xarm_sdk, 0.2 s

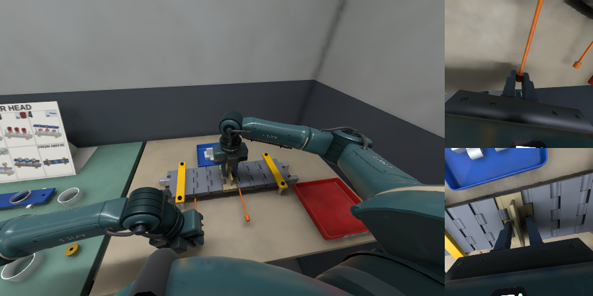R 448 -178 68, 0 0 -100, -18 -98 0, 30. L 272 -12 41, -6 -34 -94, -17 -92 34, 14. Base. Camera 109 -29 494, 72 -26 -64, -34 -94 0
right.set_servo_cartesian([448.0, -178.1, 67.9, 180.0, 0.0, -10.3])
right.set_gripper_position(230)
left.set_servo_cartesian([272.1, -12.4, 40.8, 160.0, 0.1, -10.6])
left.set_gripper_position(106)
base.move(0.0, 0.0, 0.0)

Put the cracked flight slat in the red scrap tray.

right.set_servo_cartesian([447.7, -179.2, 67.9, 180.0, 0.0, -10.4])
right.set_gripper_position(0)
left.set_servo_cartesian([272.1, -12.4, 40.8, 160.1, 0.2, -10.5])
left.set_gripper_position(0)
